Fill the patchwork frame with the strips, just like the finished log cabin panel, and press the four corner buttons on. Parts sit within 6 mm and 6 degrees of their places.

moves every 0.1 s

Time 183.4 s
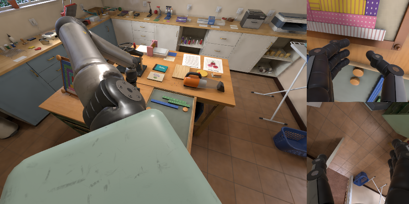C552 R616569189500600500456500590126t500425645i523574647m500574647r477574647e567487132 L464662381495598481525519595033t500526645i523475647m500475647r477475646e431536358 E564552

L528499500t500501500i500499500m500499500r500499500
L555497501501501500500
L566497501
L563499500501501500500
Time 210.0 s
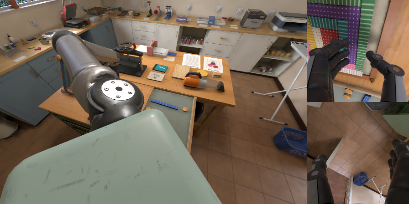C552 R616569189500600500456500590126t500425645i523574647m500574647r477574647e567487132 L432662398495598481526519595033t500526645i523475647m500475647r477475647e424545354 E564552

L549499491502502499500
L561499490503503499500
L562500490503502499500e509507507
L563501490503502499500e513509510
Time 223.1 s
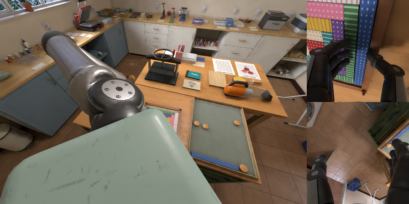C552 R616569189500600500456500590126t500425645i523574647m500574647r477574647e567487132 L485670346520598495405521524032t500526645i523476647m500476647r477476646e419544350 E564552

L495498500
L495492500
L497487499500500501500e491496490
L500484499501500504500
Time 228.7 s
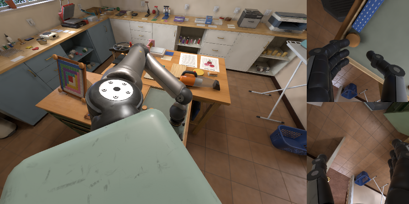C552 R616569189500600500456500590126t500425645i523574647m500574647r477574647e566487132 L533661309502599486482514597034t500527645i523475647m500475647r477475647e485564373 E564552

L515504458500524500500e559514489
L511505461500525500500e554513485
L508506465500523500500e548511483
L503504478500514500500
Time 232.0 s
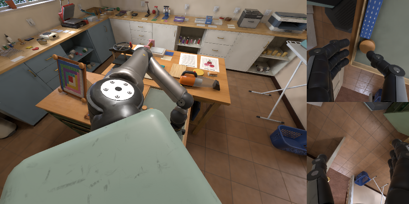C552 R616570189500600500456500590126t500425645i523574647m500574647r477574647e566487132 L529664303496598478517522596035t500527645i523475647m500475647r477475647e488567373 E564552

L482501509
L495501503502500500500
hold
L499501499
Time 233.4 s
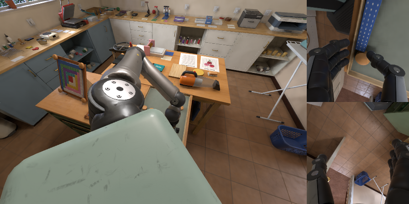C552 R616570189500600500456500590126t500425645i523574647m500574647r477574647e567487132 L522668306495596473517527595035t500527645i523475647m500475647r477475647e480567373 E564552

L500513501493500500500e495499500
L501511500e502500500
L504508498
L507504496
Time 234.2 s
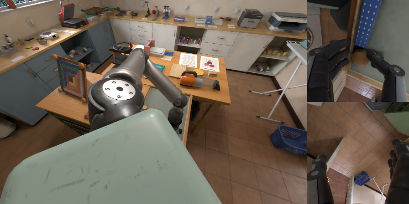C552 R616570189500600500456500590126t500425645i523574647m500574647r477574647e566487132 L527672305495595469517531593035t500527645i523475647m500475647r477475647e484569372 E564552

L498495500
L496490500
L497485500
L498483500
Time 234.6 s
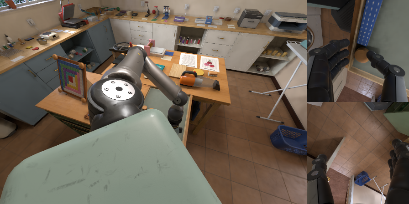C552 R616570189500600500456500590126t500425645i523574647m500574647r477574647e567487132 L526668305495595469517531593035t500527645i523475647m500475647r477475647e482567373 E564552

L499489499
hold
L499501500
hold
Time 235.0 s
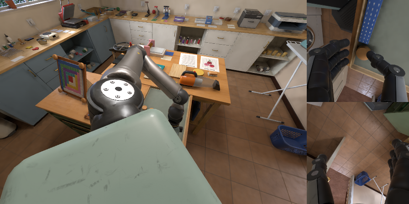C552 R616570189500600500456500590126t500425645i523574647m500574647r477574647e567487132 L526665305495595469517531593035t500527645i523475647m500475647r477475647e482566373 E564552

hold
hold
L520498488509499499500
L541496477517498498500
L538496478514499497500
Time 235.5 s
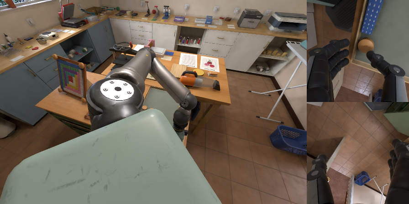C552 R616569189500600500456500590126t500425645i523574647m500574647r477574647e567487132 L535664301497598481516520597035t500527645i523475647m500475647r477475647e499569370 E564552

L517499490506500498500
hold
hold
hold
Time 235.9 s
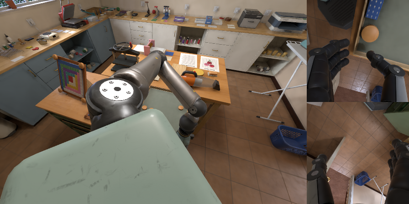C552 R616570189500600500456500590126t500425645i523574647m500574647r477574647e566487132 L539664299498599486516514598035t500527645i523475647m500475647r477475647e505570368 E564552

hold
L501501499
L501501499
L500501500
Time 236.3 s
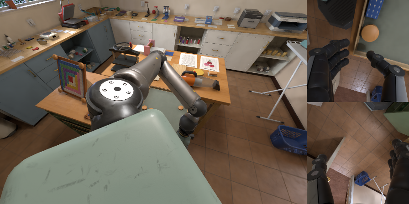C552 R616570189500600500456500590126t500425645i523574647m500574647r477574647e566487133 L539664299498599486516514598035t500527645i523475647m500475647r477475647e506570368 E564552

hold
hold
hold
L498506495496500501500
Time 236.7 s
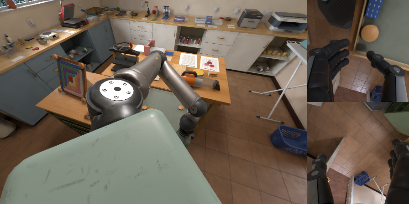C552 R616570189500600500456500590126t500425645i523574647m500574647r477574647e567487132 L540664299498599486516514598035t500527645i523475647m500475647r477475647e506570368 E564552

L496511490491500502500
L494514489488500502500
L495514490489500501500
L497514494493500501500
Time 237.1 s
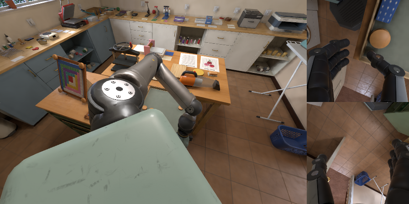C552 R616569189500600500456500590126t500425645i523574647m500574647r477574647e567487132 L538669294495596472516529594035t500527645i523475647m500475647r477475647e500573369 E564552

L497512498
L495508502
L492505505
L490502507
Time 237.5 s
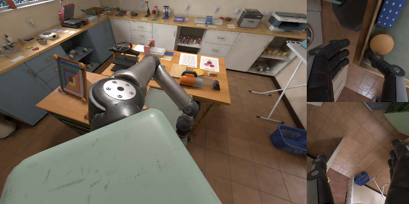C552 R616570189500600500456500590126t500425645i523574647m500574647r477574647e566487132 L536672294495595469516531594035t500527645i523475647m500475647r477475647e497575369 E564552

L491500506
L494500503
L498499501
L500495499
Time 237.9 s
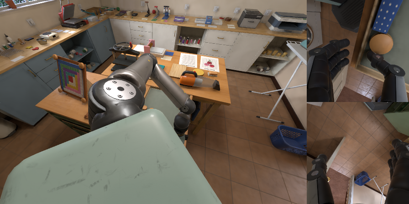C552 R616570189500600500456500590126t500425645i523574647m500574647r477574647e567487132 L534672297495595469516531594035t500527645i523475647m500475647r477475647e495574370 E564552

L501489498
L500484498
L499483499
L499489500
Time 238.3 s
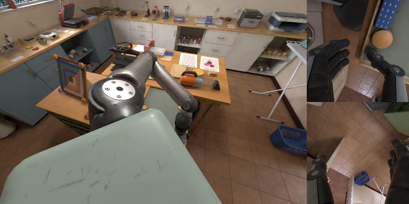C552 R616570189500600500456500590126t500425645i523574647m500574647r477574647e567487132 L534666296495595469516531594035t500527645i523475647m500475647r477475647e494571371 E564552

hold
hold
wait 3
L498500499
hold
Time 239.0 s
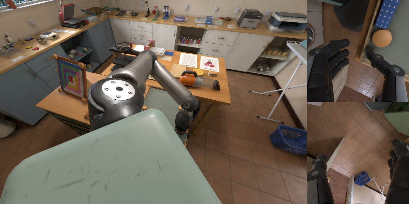C552 R616570189500600500456500590126t500425645i523574647m500574647r477574647e567487132 L534665296495595469516531594035t500527645i523475647m500475647r477475647e494571371 E564552

hold
hold
B498502500
B494506500
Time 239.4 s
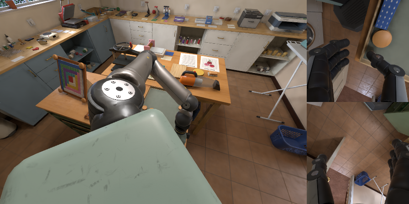C552 R616570189500600500456500590126t500425645i523574647m500574647r477574647e566487133 L534665296495595470516531594035t500527645i523475647m500475647r477475647e494571371 E564552

B488513500
B481520500
B474527500
B468533500
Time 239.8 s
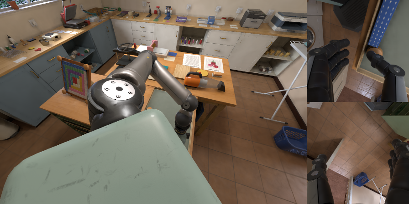C552 R616570189500600500456500590126t500425645i523574647m500574647r477574647e568487132 L533665296495595470516531594035t500527645i523475647m500475647r477475647e496571370 E564552

B463538500
B459542501
B456545501
B455547500
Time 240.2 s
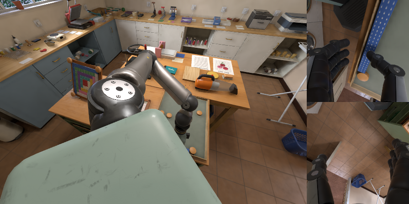C552 R616570189500600500456500590126t500425645i523574647m500574647r477574647e570487131 L534665296495595470516531594035t500527645i523475647m500475647r477475647e497571370 E564552

B453549500
B452549500
B453549500
B455547500
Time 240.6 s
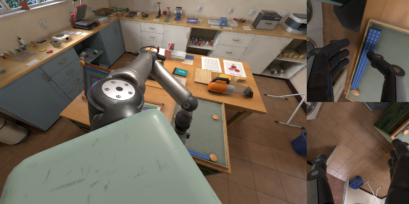C552 R616569189500600500456500590126t500425645i523574647m500574647r477574647e570487131 L534665296495595469516531594035t500527645i523475647m500475647r477475647e498571370 E564552

B457544501
B460541501
B464537500
B470531500
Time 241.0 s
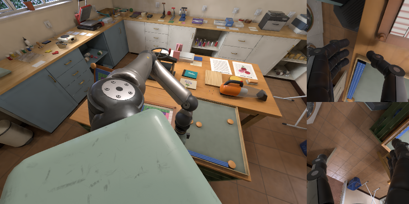C552 R616569189500600500456500590126t500425645i523574647m500574647r477574647e570487131 L534665296495595469516531594035t500527645i523475647m500475647r477475647e497571370 E564552

B476525500
B482519500
B488512500
L501501499
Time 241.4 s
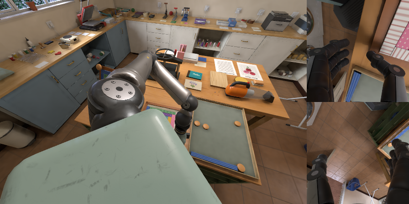C552 R616569189500600500456500590126t500425645i523574647m500574647r477574647e568487132 L534665296495595469516531594035t500527645i523475647m500475647r477475647e495571371 E564552

hold
hold
hold
hold
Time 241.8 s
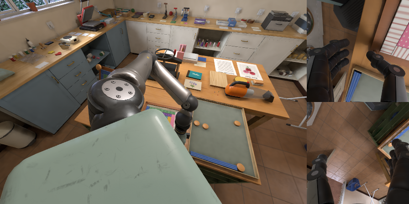C552 R616570189500600500456500590126t500425645i523574647m500574647r477574647e566487133 L534665296495595469516531594035t500527645i523475647m500475647r477475647e494571371 E564552

hold
hold
hold
hold
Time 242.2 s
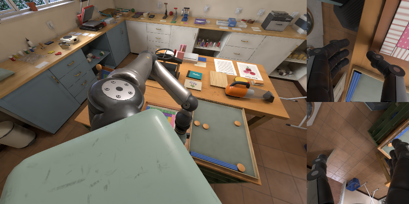C552 R616570189500600500456500590126t500425645i523574647m500574647r477574647e566487132 L534665296495595469516531594035t500527645i523475647m500475647r477475647e494571371 E564552

hold
L525499493504502499500t500499500i500502500m500502500r500501500
L551498486508504498500t500496500i500505500m500505500r500505500
L564497482509505498500
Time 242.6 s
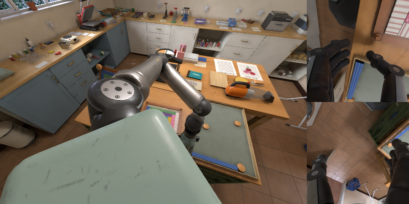C552 R616569189500600500456500590126t500425645i523574647m500574647r477574647e567487132 L545664293495597475519526595032t500526645i523477647m500476647r477476647e508572367 E564552

L564497482509505498500t500499500i500501500m500501500r500501500
L564498481509505498500t500497499i500503499m500502499r500501499e571486461
L562501480510505497500t500500501i500501500m500501500r500501500e567482455
L564504480510506497500t500499500i500502500r500501500e558489450
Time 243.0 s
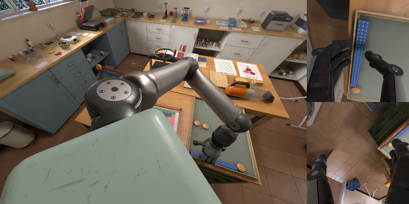C552 R616570189500600500456500590126t500425645i523574647m500574647r477574647e566487132 L576664284497599490528510595026t500523645i523480647m500479646r477479646e537568350 E564552

L559507480508505497500t500496499i500503499m500503499r500502500e547497449
L537505487505503497500t500491497i500505498m500505498r500505499e527499467
L511502495t500499500i500499500m500501500r500499500e509499488
L498501501m500498501r500499501
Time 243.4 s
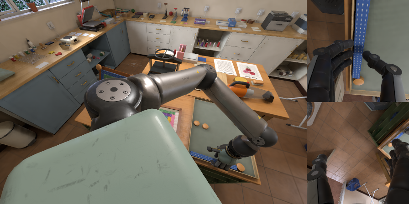C552 R616570189500600500456500590126t500425645i523574647m500574647r477574647e566487133 L589666280499600497532504595019t500519643i523482646m500482646r477481646e549567336 E564552

hold
Lt500502501
hold
L509500494499496500500t500504501i500496500m500496500r500497500
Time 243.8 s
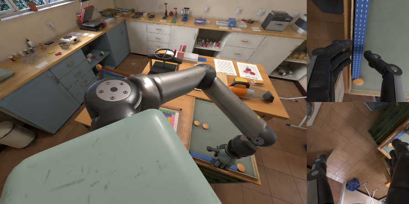C552 R616570189500600500456500590126t500425645i523574647m500574647r477574647e566487132 L590666280499600496531504595024t500522645i523480647m500480647r477479647e549567337 E564552

L528497485498489501500t500506500i500494500m500495500r500495499
L541497479497484501500m500495500
L546498476497483500500r500497500
L548499475497483500500
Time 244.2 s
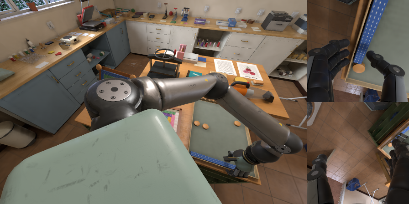C552 R616570189500600500456500590126t500425645i523574647m500574647r477574647e566487132 L605665272499600492512508599034t500527645i523475647m500475647r477475646e556568324 E564552

L548499475497483500500
L546500476497483499500
L544501477497484499500e513498442
L536501480497487499500e509495445
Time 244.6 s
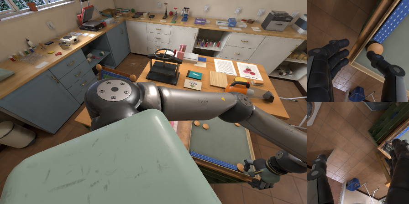C552 R616570189500600500456500590126t500425645i523574647m500574647r477574647e566487132 L626665261501599487487513598035t500527645i523474647m500474647r477474647e563569300 E564552

L519500490499493498500
L505500499
hold
hold
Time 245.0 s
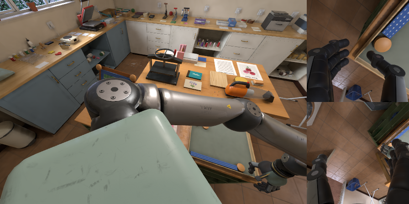C552 R616570189500600500456500590126t500425645i523574647m500574647r477574647e566487132 L631664258503599486481514597035t500527645i523474647m500474647r477474647e565568293 E564552

hold
L501510500492500498500
L502519501486500497500
L500520504487500498500
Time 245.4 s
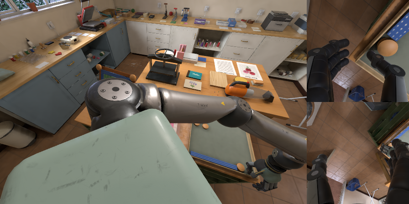C552 R616570189500600500456500590126t500425645i523574647m500574647r477574647e566487133 L632669258505596474481526595035t500527645i523474647m500474647r477474647e563571298 E564552

L499514504492500498500
L497509502
L495504501
L495501505
